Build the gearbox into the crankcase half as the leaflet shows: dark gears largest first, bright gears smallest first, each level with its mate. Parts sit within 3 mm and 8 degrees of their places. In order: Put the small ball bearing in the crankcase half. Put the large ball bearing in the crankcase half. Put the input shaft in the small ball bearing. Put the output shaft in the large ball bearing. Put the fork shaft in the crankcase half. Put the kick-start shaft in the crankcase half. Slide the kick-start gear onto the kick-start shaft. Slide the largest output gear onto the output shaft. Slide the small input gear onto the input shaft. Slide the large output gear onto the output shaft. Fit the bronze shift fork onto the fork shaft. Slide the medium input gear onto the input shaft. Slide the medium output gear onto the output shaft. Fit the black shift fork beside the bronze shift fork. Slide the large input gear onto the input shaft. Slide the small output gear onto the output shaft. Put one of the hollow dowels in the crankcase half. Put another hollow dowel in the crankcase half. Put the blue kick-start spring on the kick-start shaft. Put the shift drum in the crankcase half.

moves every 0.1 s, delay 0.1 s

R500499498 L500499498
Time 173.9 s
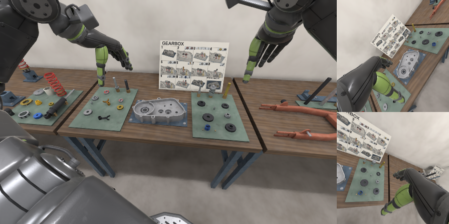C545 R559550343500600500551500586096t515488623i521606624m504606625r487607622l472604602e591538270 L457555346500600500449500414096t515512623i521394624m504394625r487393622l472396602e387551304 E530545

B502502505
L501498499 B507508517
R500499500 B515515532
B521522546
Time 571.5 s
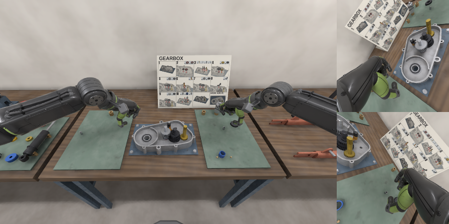C543 R568613358500600498449502586029t515516607i516577607m506543574r490540566l479539559e622561275 L455609349494600495449492415020t516478606i517430608m506457574r490460566l479461559e384564285 E500543

R516504509500511500500 L460506501500493499500t501497499i501503498m500500498r500500498l500500499
R515505509500511500500 L461506501501493499500t501496500i501504500m500499500r500500499l500500501
R515506509500510499500 L460505503501492500500t501496500m500500501r500500501l500500501
R515505508500511499500 L458505504501491500500t500500501i500500501m500500501r500500501
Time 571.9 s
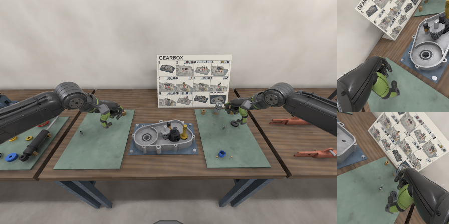C543 R575616362500600497464503593029t515516607i516577607m506543574r490540566l479539559e622562275 L438612350496600495458494409015t517475606i518433607m506456573r490460565l479461559e377565275 E500543

R514507508500511499500 L458505504501492499500t500497499i500503499m500500498r500500498l500500498
R514509508500510500500 L458506504501492499500t500501500i500501500m500500499r500500499l501500500
R513512508500508500500 L459507504501492499500t500498499i500503499m500500499r500500499l501500499e493496486
R512516508500506499500 L459508504500492500500t500500501i499499500m500500501r500500501l500500501
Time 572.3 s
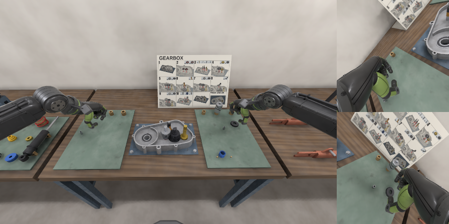C543 R581620366500600497479503598029t515516607i516577607m506543574r490540566l479539559e621563277 L419615352498600496470495405012t517472606i518436607m506456573r490460565l479461559e373564266 E500543

R509520507 L461509504501492500500t500499500r500500501
R508522506 L463512502501493499500
R506519504e496504504 L466517500501495500500
R504514502 L472521499
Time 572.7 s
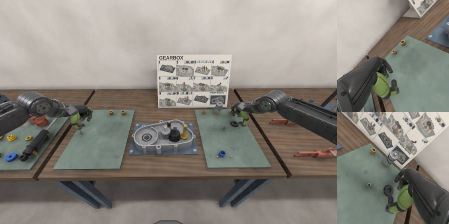C543 R586629370501600496484504599029t515516607i516577607m506543574r490540566l479539559e620566279 L402620354499600496482496402011t517472606i517435607m506456574r490460566l479461560e370563261 E500543

R503510501 L480522499500499500500
R503508500 L487520498
R502502500 L493513499
L495508500
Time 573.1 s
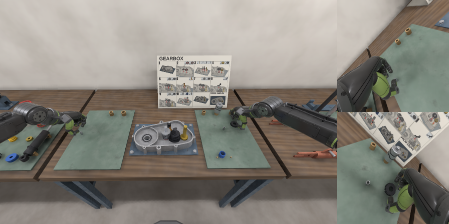C543 R587635371501600496484504599029t515516607i516577607m506543574r490540566l479539559e619568280 L392630354500600496484496401011t517471606i517435607m506456574r490460566l478461560e370566260 E500543

hold
L500500499
hold
hold
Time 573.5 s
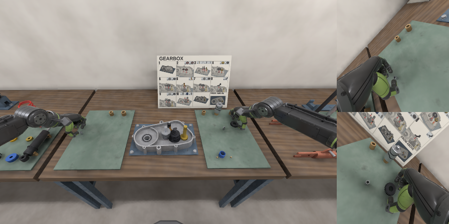C543 R587635371501600497484504599029t515516607i516577607m506543574r490540566l479539559e619568280 L391633354500600496484496401011t517471606i517435607m506456574r490460566l478461560e370566260 E500543

hold
hold
hold
L501498500
hold
L501499499
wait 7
R499501499 L500502499
R497503499 L500505499
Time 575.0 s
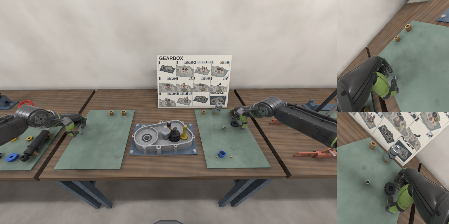C543 R587635371501600497484504599029t515516607i516577607m506543574r490540566l479539559e619568280 L391633354500600496484496401011t517471606i517435607m506456574r490460566l478461560e370566260 E500543

R497504499 L500506499
R499504499 L500505499
R500504499 L500505499
R500503500 L500504500
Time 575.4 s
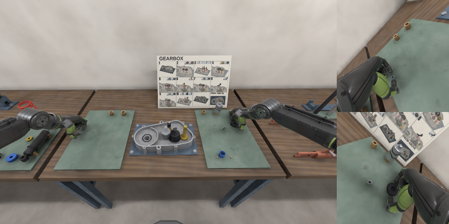C543 R587637371501600496484504599029t515516607i516577607m506543574r490540566l479539559e618569280 L391636354500600496484496401011t517471606i517435607m506456574r490460566l478461560e371567260 E500543

R500502500 L500502500
L500500499
hold
Rt501504500i500496501 Lt500495500i500504500
Rt501505500
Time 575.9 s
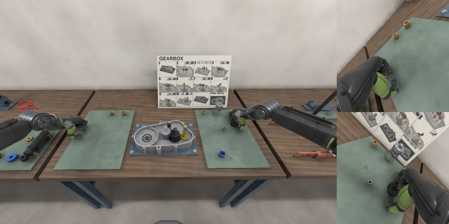C543 R586638371501600497484503599029t515516607i516577607m506543574r490540566l479539559e618570280 L391637354500600496484496401011t517471606i517435607m506456574r490460566l478461560e371568261 E500543

Ri501495500 Li500505500
Rt501504499i501495500 Li500505500
Ri501495500 Lt500499500i500505500
R501500499t500502500i500495501 Lt500498500i500505500
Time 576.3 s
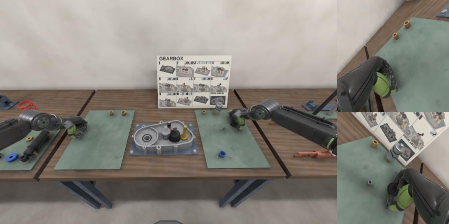C543 R586638371501600497484504599021t516521607i517571607m506543574r490540566l479539559e618570280 L391637354500600496484496401004t517467606i518440608m506456574r490460566l478461560e371568261 E500543

Rt500498500i500499500 Lt500497500i500505500
Rt499501499i500498499m500500498r500500498l500501498 Lt500501500i500501500
Rt500502499m500500497r500500497l501500497 Lt501499498i501502498m500500499r500500499l500500499
Rt500505499i500496499m500500497l501500497 Lt501497498i501503498m500500497r500500497l501500497
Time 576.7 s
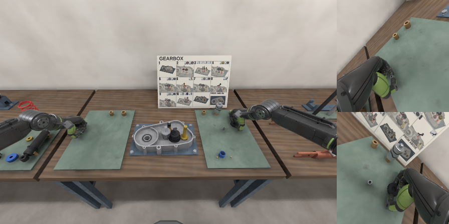C543 R586638371501600497484504599021t517521606i517569607m506543573r490540565l479539559e618570280 L391637354500600496484496401001t517466607i518444609m506456574r490460566l478461560e371568261 E500543

Rm500500497r500500497l500500498
Rm500500497r500500497l500500498 Lt500497499i500504499m500500497r500500497l501499497
Rm500500497l500500498 Lt500496499m500500497r500500497
Rm500500497r500500497l500501498 Lt500498500i500502499m500500497l500500498
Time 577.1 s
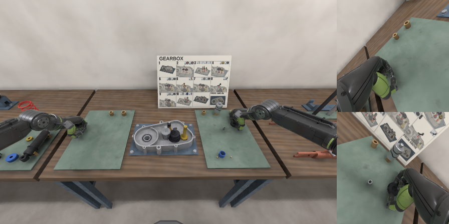C543 R586638371501600497484504599019t516523606i517569607m506544569r490540561l479539556e618570280 L391637354500600496484496401000t518465606i519444608m506456571r490460563l479461557e371568261 E500543

Lm500500497r500499498l500500498
Rm500501498r499501498l500501498
R500498499 L500497499m500500499l500499500
R500495500 L500494499m500500501
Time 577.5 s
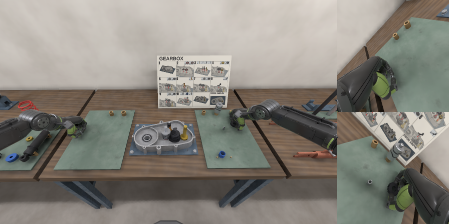C543 R587638371501600497484504599019t517523607i517569607m506544566r490541558l479540553e618570280 L391637354500600496484496401000t517465606i519444608m506456567r490459560l479460554e371568261 E500543

R499492500i501495499m500500499r500502499l500501500 L500491499
R499489500 L500490499
R500488499 L501490499
R501489499 L501491499
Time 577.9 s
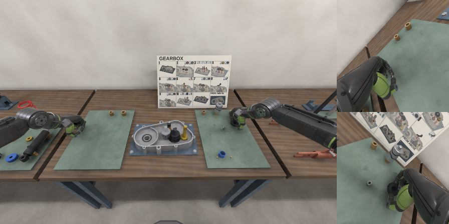C543 R586636371501600496484504599019t517523607i517569608m506544565r490542557l478541552e618569280 L390634354499600496484496401000t517465606i519444608m506456568r490459560l479459555e370567260 E500543

R501493499 L501494499
hold
L500498500
hold
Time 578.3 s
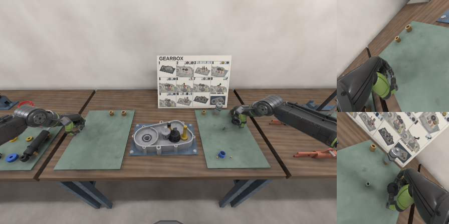C543 R586633371501600496484504599019t517523607i517569608m506544564r490543557l478541552e619568280 L391632354499600496484496401000t517465606i519444608m506456568r490459560l479459555e370566260 E500543

hold
hold
R499499499
hold
hold
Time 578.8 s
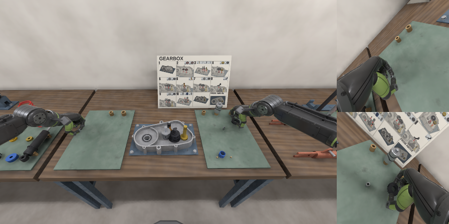C543 R586633371501600497484504599019t517523607i517569608m506544564r490543557l478541552e619568280 L391632354499600496484496401000t517465606i519444608m506456568r490459560l479459555e370566260 E500543

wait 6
R498491499 L504493499500502500500
R495481497 L508487498501504500500
R492472495 L512481497501507500500
R489468492 L516477495500509500500
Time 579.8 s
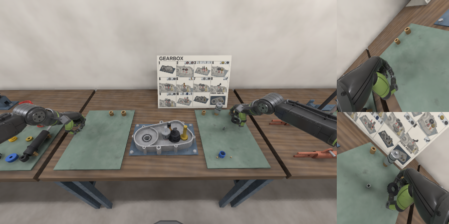C543 R585629370501600497484504599019t517523607i517569608m506544564r490543557l478541552e619567279 L392629354499600497481497402000t517465606i519444608m506456568r490459560l479459555e370566259 E500543

R487468492 L519475495500509500500
R485472492e501488500 L520475496500509500500
R481478490 L523480496500510499500
R475484489 L526485496500510499500
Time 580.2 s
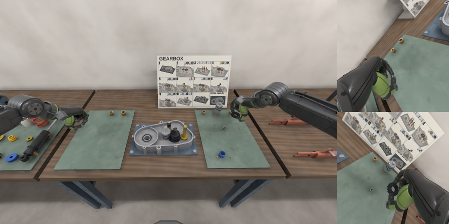C543 R579617367501600497484503599019t517523607i517569608m506544564r490543557l478541552e620562278 L400619352499600497468497405000t517465606i519444608m506456568r490459560l479459555e370564259 E500543

R469490489 L528490494500510500500
R467493489 L528493495501510500500
R467494488 L530495495501510499500
R468493488e492496511 L530495494500510499500
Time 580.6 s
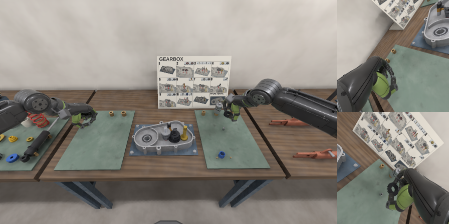C543 R566613363501600497484503599019t517523607i517569608m506544564r490543557l478541552e619562281 L412615351499600498454498411000t517465606i519444608m506456568r490459560l479459555e371564262 E500543

R467492488 L530493493500510500500
R468492488 L530492494500510499500
R468493488499500501500 L530493494500510499500
R467493488 L530492494501510500500
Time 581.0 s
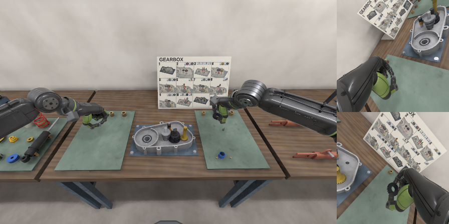C543 R555608356501600497486503599019t517523607i517569608m506544564r490543557l478541552e617559284 L428612349500600498440498420000t517465606i519444608m506456568r490459560l479459555e374563266 E500543

R467494488e485496517 L530493494501510500500
R466494487 L530494494500510499500e506501514
R466494487 L530494492500510499500
R466492489 L529491493501510500500
